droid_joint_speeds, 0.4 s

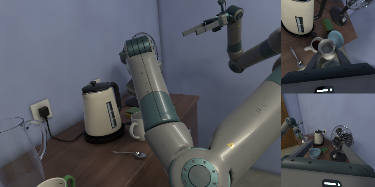R joints 46 41 1 144 -104 83 27, 518 -177 369, 67 70 -26, 71 -70 -6, 128. L joints 41 49 -16 122 -92 96 40, 546 251 158, 24 -55 -80, -27 -83 48, 61. Torso joints 680. Camera 194 857 428, 51 -80 -32, -85 -51 -11

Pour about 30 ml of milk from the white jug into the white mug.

[0.00, 0.00, 0.00, 0.00, 0.00, 0.00, 0.00, 0.00, -0.03, -0.08, -0.05, -0.06, 0.10, -0.03, -0.04, 0.60, 0.000]
